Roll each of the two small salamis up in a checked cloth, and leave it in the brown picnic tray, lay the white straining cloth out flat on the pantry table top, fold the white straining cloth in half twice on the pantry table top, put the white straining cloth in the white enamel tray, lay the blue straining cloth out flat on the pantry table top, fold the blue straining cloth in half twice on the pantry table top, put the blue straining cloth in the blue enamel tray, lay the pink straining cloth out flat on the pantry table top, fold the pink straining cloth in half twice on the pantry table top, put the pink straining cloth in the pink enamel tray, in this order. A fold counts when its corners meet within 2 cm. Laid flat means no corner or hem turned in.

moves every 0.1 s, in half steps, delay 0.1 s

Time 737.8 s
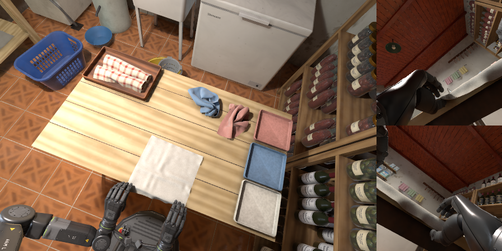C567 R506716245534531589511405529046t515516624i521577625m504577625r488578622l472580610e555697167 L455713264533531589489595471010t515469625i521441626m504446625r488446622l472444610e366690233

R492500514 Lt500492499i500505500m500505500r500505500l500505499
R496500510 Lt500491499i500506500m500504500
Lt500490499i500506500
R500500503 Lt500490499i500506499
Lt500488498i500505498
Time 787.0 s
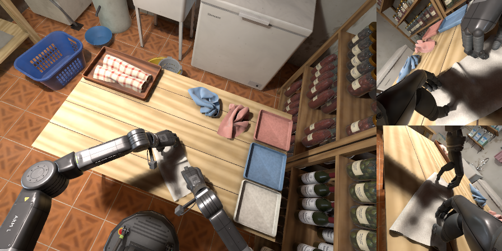C567 R518711272499600503463496593020t515531623i521564625m504567625r487562622l473564609e573670183 L496711310502600501407502462050t516486624i521421625m504421625r487420622l473418609e403659266

R478500488500522500500t501497501l500499500 L507504504500522500500t498497500
R480500489500522500500e492510506 L507504504500522500500
R480500489500520500500m500499500r500499500 L509504502500522497500e521498501
R477500490500520500500l500499500 L508502500500522497500
R477502490500520500500i500500501 L508504500500522500500
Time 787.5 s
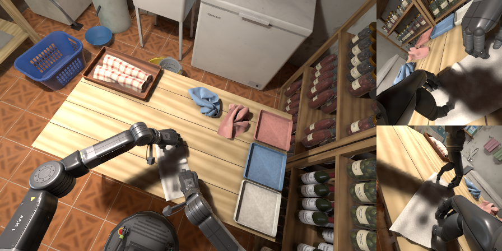C567 R514711269499600504481496598021t514529624i521564625m504566625r487561622l473563609e571673184 L499711311502600501402502480050t514486624i521421625m504421625r487420622l473418609e408658266

R478502491500522500500 L511504500500522500500t500498500
R478502491500522500500 L511504500500522500500
R477502492500520500500t501500501i500499500m500499500r500499500l500499500 L511504500501520499500
R477502492500520500500 L511504497501520499500
R477502492499520499500 L510504495499522499500t501498500
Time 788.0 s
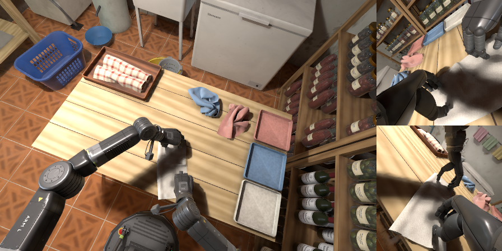C567 R508711267499600504499496600021t514529624i521564626m504565625r487560622l473562609e566677187 L502711311502600500400502498050t514486624i521421625m504421625r487420622l473418609e416658266

R477502492499522499500t501500500i500498500m500499500r500498500l500499500 L511504494499522499500
R477502492500522500500m500498500l500498500 L513504495499522499500
R477502492500522500500 L512504492500522500500
R477502492500520500500r500499500 L512504492500522500500
R477502492499520499500 L512504492501522499500
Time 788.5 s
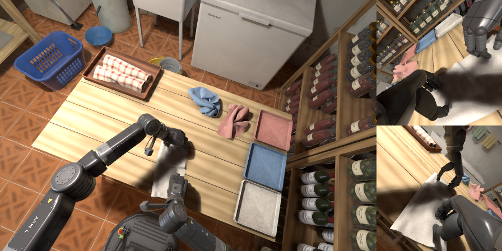C567 R503711266500600504518496598016t514531624i521562626m504563625r487558622l473559609e559682191 L505711310502600500401502517050t515486624i521421625m504421625r487420622l473418609e426656264

R477500492499522499500t501499501 L511504491499522499500
R480500495500520500500i500499500 L509504490499520499500
R484502496500514500500 L508504491499516499500
R491502498t501500500m500499500r500499500l499499500 L504504493500510500500
Rt501500500i500499500r500498500
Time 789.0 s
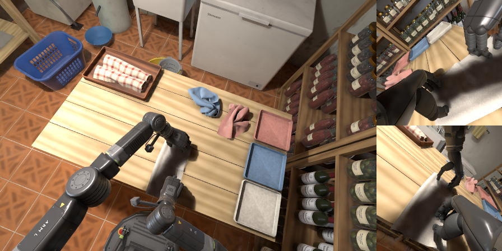C567 R498711265501600504534496594015t514531624i521561626m504562625r487557622l473559609e552685195 L507711309502600499406502533050t516486624i521421625m504421625r487420622l473418609e441650260

Rt501500500l500498500 Lt500497501
Rm500499500l500499500
Ri500499500
R499502499 Lt500497500
R498502496t501500500 L497506494e474516511
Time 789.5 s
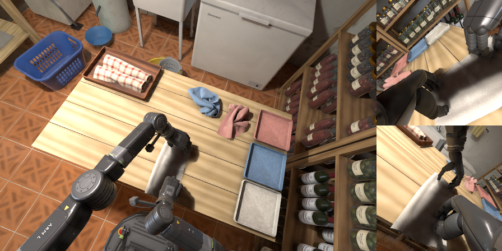C567 R498711265501600503535497594013t514532624i521560626m504561625r487555622l472557609e551685196 L508711309501600500406502535050t515486625i521421625m504420625r487420622l473418609e444649258

R495500490m500499500 L495506490e448528518
R494500486l500499500 L492506485e441530519
R491500483 L491504481t502498499e445528515
R492500482 L491504478
R494500480500502500500 L491504478t503500499
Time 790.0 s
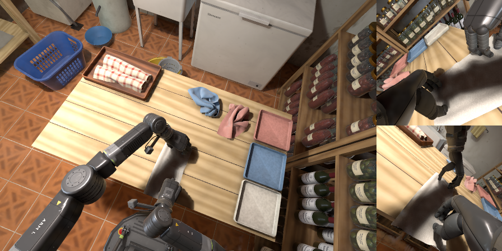C567 R496711262501600503535497594012t515533624i521560626m504560625r487555622l472557609e551686195 L507711306501600500406501535047t513483624i521421625m504420625r487420622l473418609e434653262

R495500485 L492504482t503501500
R497500489e503496500 L492502488
Lt503502501
hold
Lt502503501m500501500
